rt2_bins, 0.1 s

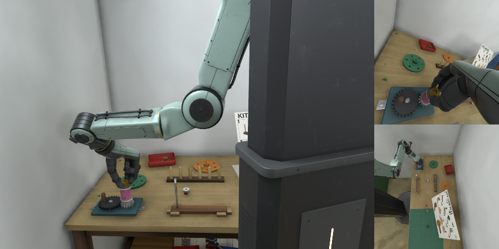R 377 338 871, 1 1 -100, 61 -79 0, 19, tips 19 37 148, 31 76 150, 8 75 149, -13 52 68. Base. Camera -502 328 1321, 93 -24 -29, -26 -96 -5

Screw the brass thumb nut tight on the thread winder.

0 128 128 128 128 128 94 245 128 128 128 128 128 128 128 128 128 128 128 128 128 128 128
